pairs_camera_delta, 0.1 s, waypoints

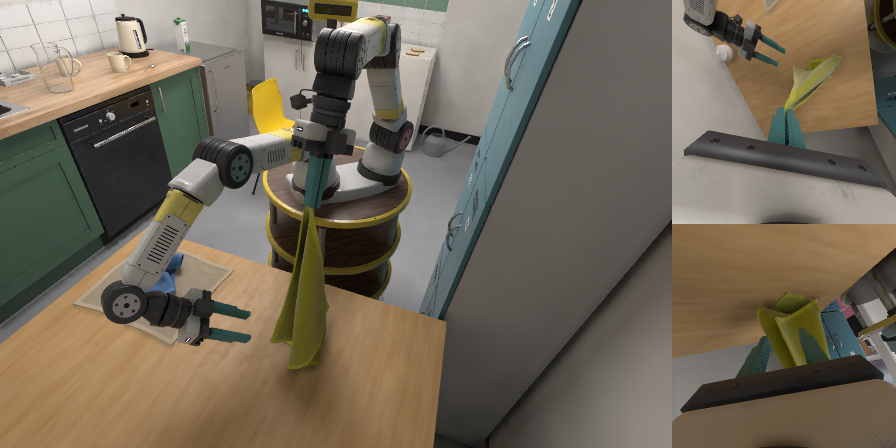R -217 241 832, 74 35 58, -18 -72 67, 49. L -45 -45 681, -20 93 31, 76 -5 64, 2. Camera 873, 8 -78 -62

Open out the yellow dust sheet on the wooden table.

R: position x=+41 y=+25 z=+20 rotation rx=-5.2 ry=-6.3 rz=-6.9 | L: position x=+1 y=+0 z=+0 rotation rx=+0.0 ry=-0.7 rz=+0.2 grip=-2
